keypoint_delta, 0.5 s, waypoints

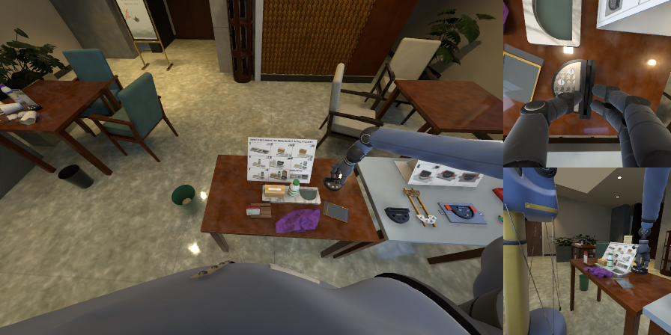R 518 876 563, 1 100 5, 5 -5 100, 15, tips 0 -20 176, 15 18 178, -15 17 177. Base. Camera 1741, 0 80 60, 100 1 0

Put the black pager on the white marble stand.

R388516472499499513498501483t500521490i500483493m500483493 B500500500
